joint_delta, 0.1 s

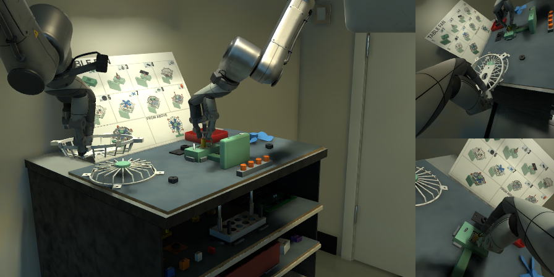R joints 83 31 -123 101 20 -50 125, 627 -30 72, 1 2 -100, 99 14 1, 7, tips 16 34 134, 17 64 135, 7 49 68, -11 46 60. L joints 71 84 -120 112 -11 -6 91, 521 345 132, 0 0 -100, -77 64 0, 7, tips 16 -34 134, 17 -66 136, 7 -48 67, -11 -47 60. Torso joints 835. Camera -245 675 346, 75 -62 -25, -64 -77 -2

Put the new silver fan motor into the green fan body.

R528509497519521504496509t499495500i499507500m500499507r500498505 L498500502500499500500493t502481494i503520493m500500500r500500500
